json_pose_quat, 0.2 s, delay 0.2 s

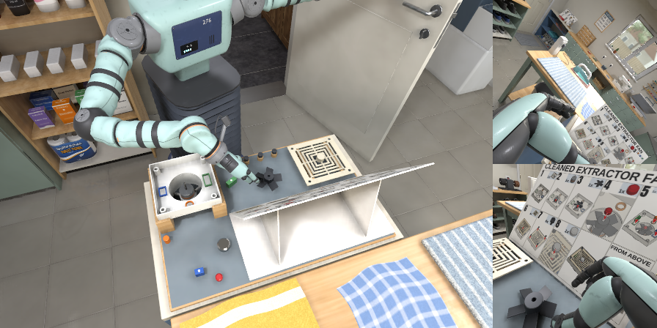R 606 -132 954, -1 54 -84, 100 -1 -1, 31, tips 13 10 105, 13 69 106, 5 36 62. L 468 415 1278, 31 -95 -10, -86 -32 40, 81, tips 13 10 103, 18 -89 104, 3 -89 105. Base. Camera 984 -410 1630, -49 34 -80, 58 82 -1
{"right": {"position": [0.606, -0.132, 0.954], "rotation": [0.202, -0.684, -0.674, -0.194], "gripper": 0.031, "thumb": [0.013, 0.010, 0.105], "index": [0.013, 0.069, 0.106], "middle": [0.005, 0.036, 0.062]}, "left": {"position": [0.468, 0.415, 1.278], "rotation": [0.497, 0.677, -0.303, 0.451], "gripper": 0.081, "thumb": [0.013, 0.010, 0.103], "index": [0.018, -0.089, 0.104], "middle": [0.003, -0.089, 0.105]}, "base": [0.000, 0.000, 0.000]}

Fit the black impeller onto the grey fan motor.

{"right": {"position": [0.612, -0.101, 0.928], "rotation": [0.215, -0.669, -0.680, -0.209]}, "left": {"position": [0.468, 0.416, 1.278], "rotation": [0.496, 0.677, -0.303, 0.452]}}
